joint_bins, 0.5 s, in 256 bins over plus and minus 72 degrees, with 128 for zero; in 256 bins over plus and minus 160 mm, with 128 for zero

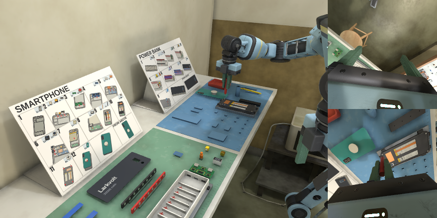R joints 57 59 -32 111 -111 105 161, 436 -379 920, 0 0 -100, -82 58 0, 11. L joints 124 93 -90 138 -81 99 -119, 290 389 1041, 0 0 -100, -25 97 0, 110. Torso joints 455. Base. Camera 530 855 1418, 16 -87 -46, -98 -17 0

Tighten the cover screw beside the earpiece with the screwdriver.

133 132 120 128 132 123 42 16 128 128 128 128 128 128 128 255 128 128 128 128
